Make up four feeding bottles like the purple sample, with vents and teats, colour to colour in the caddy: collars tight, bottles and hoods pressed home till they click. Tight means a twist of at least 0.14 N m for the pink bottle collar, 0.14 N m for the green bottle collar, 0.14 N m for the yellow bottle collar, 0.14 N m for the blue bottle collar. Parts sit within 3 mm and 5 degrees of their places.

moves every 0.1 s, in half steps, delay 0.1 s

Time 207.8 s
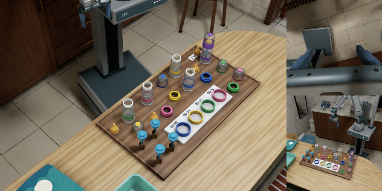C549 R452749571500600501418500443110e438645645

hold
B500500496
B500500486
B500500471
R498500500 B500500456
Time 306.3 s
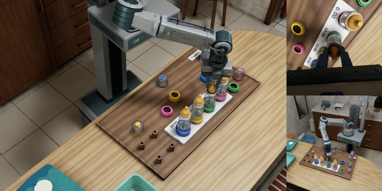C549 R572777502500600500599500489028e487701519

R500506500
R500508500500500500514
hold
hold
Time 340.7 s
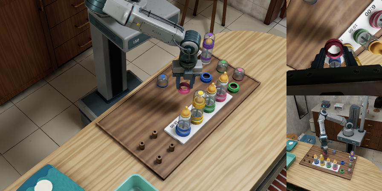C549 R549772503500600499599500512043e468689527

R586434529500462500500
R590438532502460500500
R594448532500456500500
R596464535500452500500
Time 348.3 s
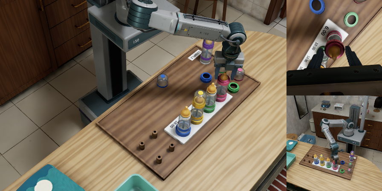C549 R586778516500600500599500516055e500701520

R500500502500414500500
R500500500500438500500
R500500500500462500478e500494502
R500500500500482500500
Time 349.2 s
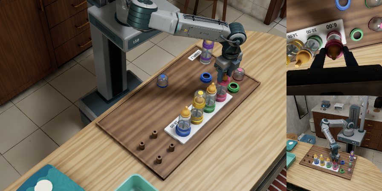C549 R586778516500600500578500562044e500702520

R500508500498576500500
R500514500498598500500
R500518500500608500500
R500522500502612500500
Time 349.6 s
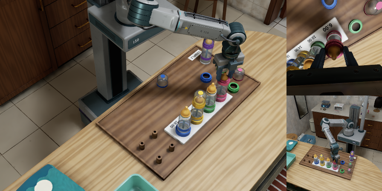C549 R587779517500600499599500511044e502697521

R498524498502614500500
R498524498500614500500
R498524498500614500500
R498522498502614500500
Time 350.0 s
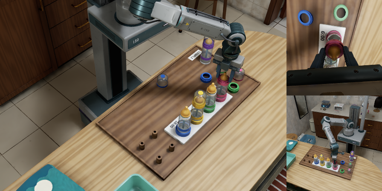C549 R587779517501600499574499433044e504692524

R498518498502614500500
R496516499500614502500
R496514499500614502500
R496514499500614500500
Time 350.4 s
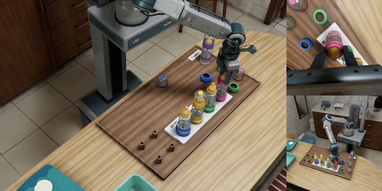C549 R587779517500600499499499400044e506686528

R498512500500614500500e511490508
R498514500502614500500e504504499
R498514500502614500500e504502499
R498512502502614500500e503506496
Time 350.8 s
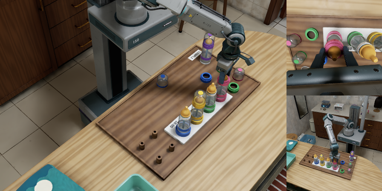C549 R587779516501600499425500434044e508683529

R498512502502610500500e502504498
R498512502502596500500e501508496
R498512502502580500500e502504498
R500512502502564500500e500504498
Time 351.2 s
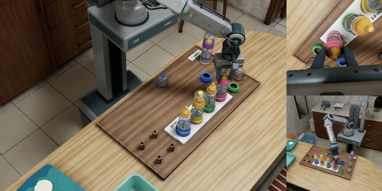C549 R587780516500600499400500503044e508683529

R500512502500552500500e497512491
R500512502500546500500e497510493
R500512500502546498500
R500512500500546498500
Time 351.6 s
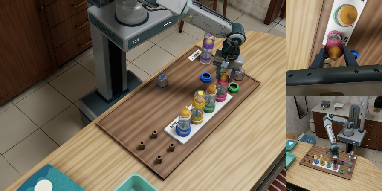C549 R587780516500600499409500541044e508684529

R500512500500544500500e504500501
R500512500500534500500e499510494
R502512500500524500500e495512493
R500512500500518500500
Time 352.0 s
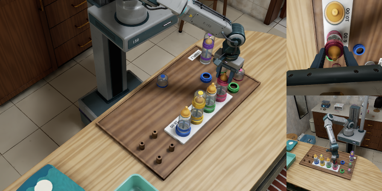C549 R586780517500600500423500564044e508684529

R500502498500498500500
hold
hold
hold
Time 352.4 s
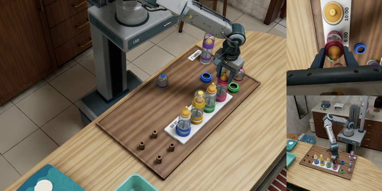C549 R586780516500600500424500565044e507685529

hold
R502500500500500500511
R502498500
hold
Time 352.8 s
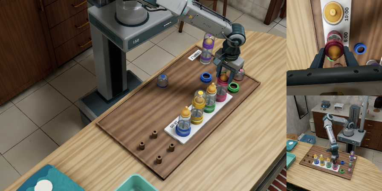C549 R587779516499600500424500565055e507685529

hold
hold
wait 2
R500474500
R500446500500498500500
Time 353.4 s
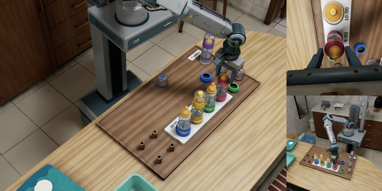C549 R587777516500600500424500565055e507684529

R499422504500486500500
R505412509500472500500
R520426524500456500500
R534456540500444500515
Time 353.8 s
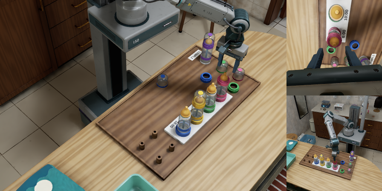C549 R588760519500600500412500548055e505677533

R545500556500438500500
R552534564502440500500
R550556563502448500500
R549566559500454500500
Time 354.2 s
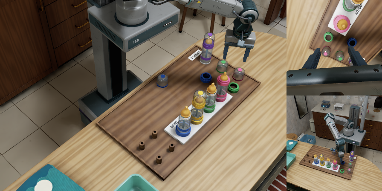C549 R599765532500600500400500507070e514683531

R543572556500456500500
R542574554500456500500
R540578551500456500500
R537578547500456500500
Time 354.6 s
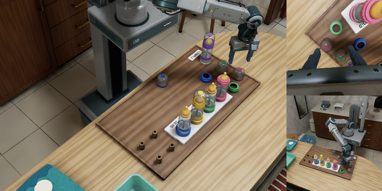C549 R608781543499600500404499473070e526693531

R530574540500454498500
R523564530500454498500
R513544518500462500500
R507526509500474500500e509526495
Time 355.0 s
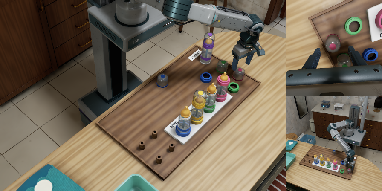C549 R613795550499600500417500444070e534703530

R502512502500486498500e501516494
Re498504498
hold
hold
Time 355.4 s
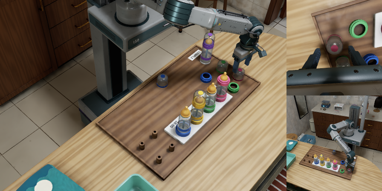C549 R613797550500600500421500439070e534705530

R500520500e503520494
R500542500e504538490
R498552500e508546491
R500548500500500500486e504548490
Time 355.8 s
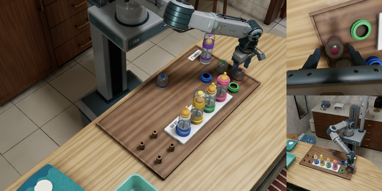C549 R613804550500600501421500439070e534711528

R500536500e505534495
R500524498e501522496
R500510500e500512498
hold
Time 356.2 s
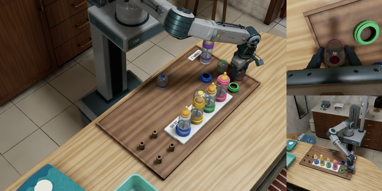C549 R613809550500600500421500439056e535717527

hold
R498500500500500500485
hold
hold
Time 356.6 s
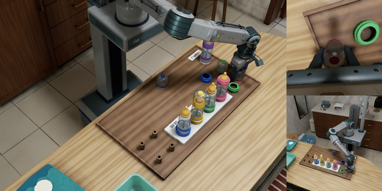C549 R613809550500600500421500439047e534717527

hold
hold
hold
R497472495500490500500
R491444490500478500500e491444507
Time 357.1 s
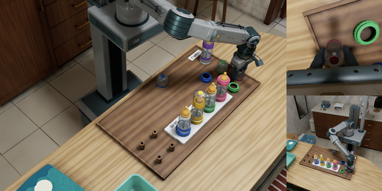C549 R613807550500600501423500437046e534716527

R482422477500470500500
R472412465500468500500
R463410455500468502500
R460410451500470502500
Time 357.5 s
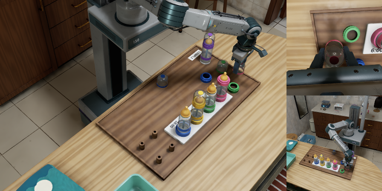C549 R607789543500600500439500420046e525703526

R458414448500470500500
R456418446500472500500
R455420444500472500500
R455422442500470500500
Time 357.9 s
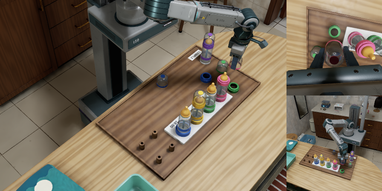C549 R598771531500600500458500409046e511694525

R452424439500466502500
R452436439500462502500
R462472451500458500500e459508489
R471514467500460500500e472526485
